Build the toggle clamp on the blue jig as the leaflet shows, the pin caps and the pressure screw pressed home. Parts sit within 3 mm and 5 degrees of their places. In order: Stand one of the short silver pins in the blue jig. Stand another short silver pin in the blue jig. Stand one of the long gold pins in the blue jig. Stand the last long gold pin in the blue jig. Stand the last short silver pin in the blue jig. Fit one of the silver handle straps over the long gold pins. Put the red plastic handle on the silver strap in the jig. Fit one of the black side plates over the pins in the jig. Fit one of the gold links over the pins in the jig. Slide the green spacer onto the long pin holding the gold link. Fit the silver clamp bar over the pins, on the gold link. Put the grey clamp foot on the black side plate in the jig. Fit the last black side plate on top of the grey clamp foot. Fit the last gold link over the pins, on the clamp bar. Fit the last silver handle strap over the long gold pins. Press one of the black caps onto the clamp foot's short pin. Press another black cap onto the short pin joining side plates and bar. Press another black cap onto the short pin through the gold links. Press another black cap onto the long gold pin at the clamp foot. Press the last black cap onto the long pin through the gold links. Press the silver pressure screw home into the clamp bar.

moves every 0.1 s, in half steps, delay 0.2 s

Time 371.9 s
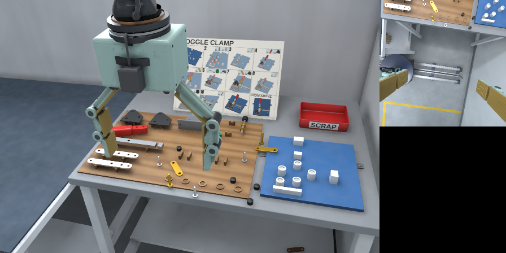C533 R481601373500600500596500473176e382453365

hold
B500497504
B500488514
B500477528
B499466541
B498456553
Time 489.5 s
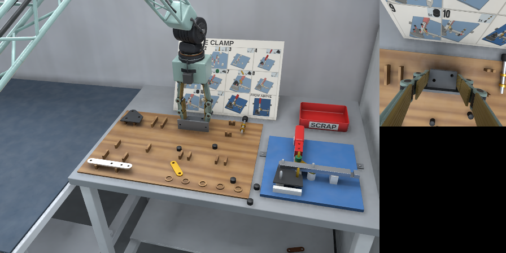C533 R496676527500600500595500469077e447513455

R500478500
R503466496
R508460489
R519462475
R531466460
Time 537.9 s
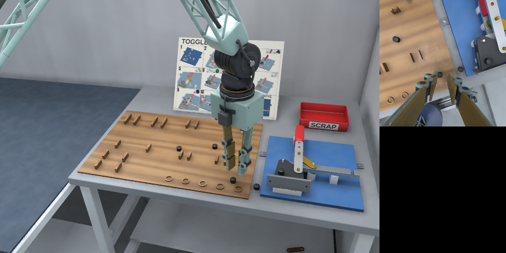C533 R525671447501600500571499430030e469489409

R497512499
R500504500
R500502500
hold
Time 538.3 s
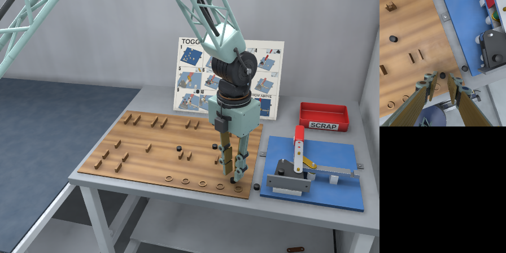C533 R524674448500600500570500428030e470491410

hold
R500512500
R500524500
R500526500
R500518500
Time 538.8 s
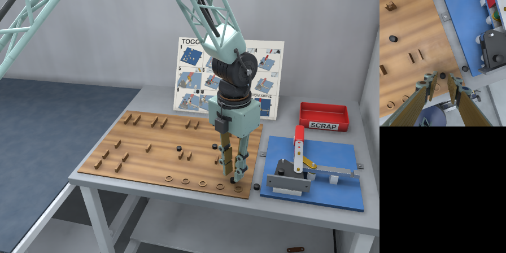C533 R524676448500600500570500428030e472493411

hold
R500502500
R500500500500500500470
R500500500
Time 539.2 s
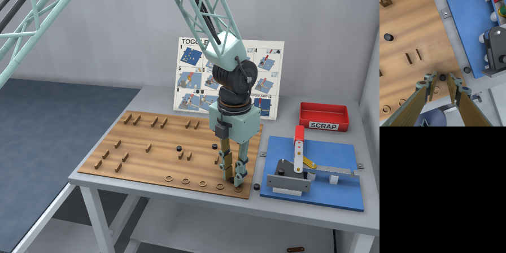C533 R524679448500600500570500428030e473495412

hold
hold
R500498500
R500488500
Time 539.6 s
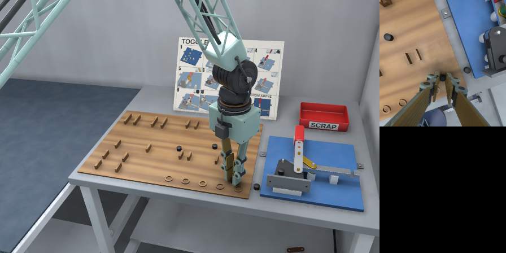C533 R524679448500600500570500428016e473495412

R503474501
R514462502500504500500
R529458504500512500500
R548458507501520502500
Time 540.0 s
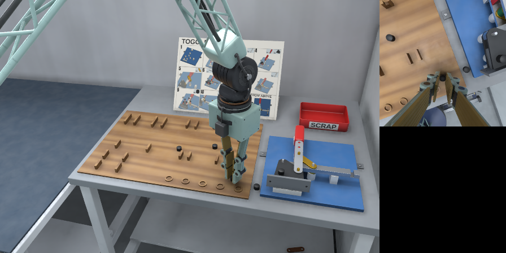C533 R525675448500600500569500428016e471492410

R565460510500528500500
R575464512500532500500
R578470513500532500500
R577474511499532498500
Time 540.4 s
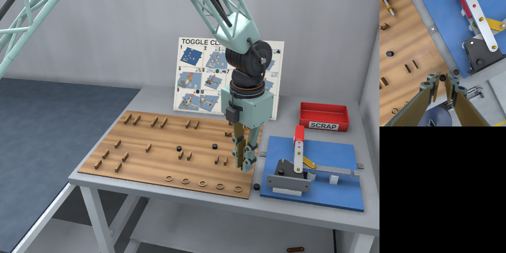C533 R536666449499600500556500417016e473492407

R574478510501530497500
R565484510500526496500
R557492507501522497500
R544504507501514497500
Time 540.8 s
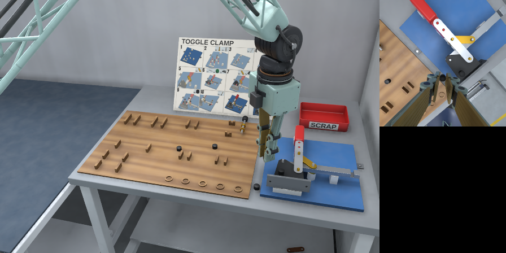C533 R553660451498600500535500406016e479498406

R533510504501508497500
R518514504
R507512501501502497500
hold
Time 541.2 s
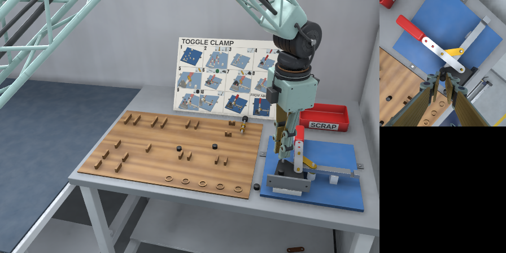C533 R562661452498600500525500403016e483503406

hold
hold
R501502502
R501504502
